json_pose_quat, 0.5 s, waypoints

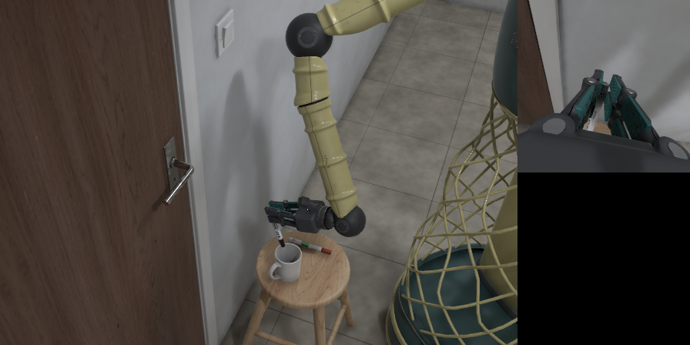R 650 -247 688, 60 -72 -34, -77 -64 0, 14. Camera 1135 839 1964, -27 -67 -69, -93 37 0
{"arm": {"position": [0.650, -0.247, 0.688], "rotation": [0.243, 0.741, -0.347, 0.521], "gripper": 0.014}}

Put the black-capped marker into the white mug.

{"arm": {"position": [0.638, -0.233, 0.638], "rotation": [0.243, 0.741, -0.346, 0.521], "gripper": 0.000}}
